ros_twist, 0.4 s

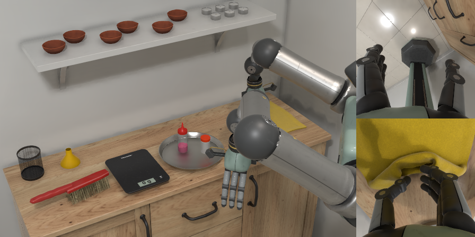R 457 -532 832, -8 -2 -100, -67 74 4, 19, tips 0 -19 145, 23 18 147, 0 17 146, -23 18 147. L 416 70 939, 0 0 -100, 0 -100 0, 126, tips 0 76 145, 23 -74 147, 0 -74 147, -23 -74 147. Camera 208 1291 1929, 26 -82 -52, -96 -29 -2

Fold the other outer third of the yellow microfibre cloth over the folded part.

right_twist: {linear: {x: -0.029, y: -0.021, z: 0.007}, angular: {x: 0.00, y: 0.00, z: 0.05}}
right_gripper: {position: 0.052}
right_thumb: {thumb_x: 0.000, thumb_y: -0.034, thumb_z: 0.000}
right_index: {index_x: 0.000, index_y: 0.036, index_z: 0.000}
right_middle: {middle_x: 0.000, middle_y: 0.035, middle_z: 0.000}
right_ring: {ring_x: 0.000, ring_y: 0.036, ring_z: 0.000}
left_twist: {linear: {x: 0.000, y: 0.000, z: 0.000}, angular: {x: 0.00, y: 0.00, z: 0.00}}
left_gripper: {position: 0.126}
left_thumb: {thumb_x: 0.000, thumb_y: 0.000, thumb_z: 0.000}
left_index: {index_x: 0.000, index_y: 0.000, index_z: 0.000}
left_middle: {middle_x: 0.000, middle_y: 0.000, middle_z: 0.000}
left_ring: {ring_x: 0.000, ring_y: 0.000, ring_z: 0.000}
